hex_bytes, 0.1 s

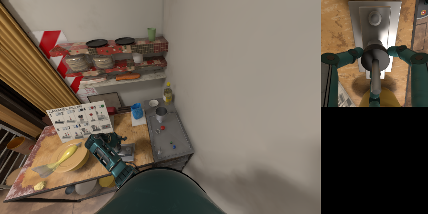R -317 767 302, 0 100 0, -43 0 -90, 51, tips 0 -33 153, 32 18 153, -27 16 152. Base. Head 0 48. Camera 1733, 0 74 67, 100 0 0

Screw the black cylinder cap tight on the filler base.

8028098028037FFA4EC7780085E7CF7917C87BD8647C77BE800800800800800
